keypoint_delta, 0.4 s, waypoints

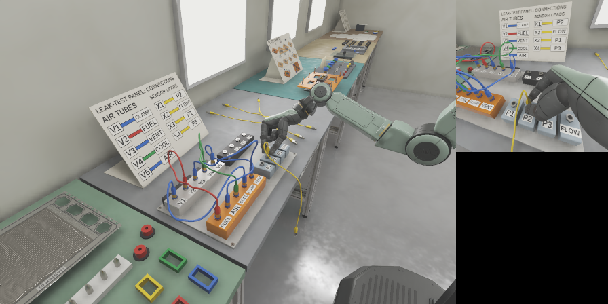R 135 485 757, -29 78 -56, -85 5 52, 0, tips 18 41 148, 23 66 151, 8 54 75, -13 51 67. Base. Camera 1410, -1 55 84, 100 2 0

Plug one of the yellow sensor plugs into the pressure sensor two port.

R499500500506499498498500502t507528489i504472487m500499501r500500500 B500500500
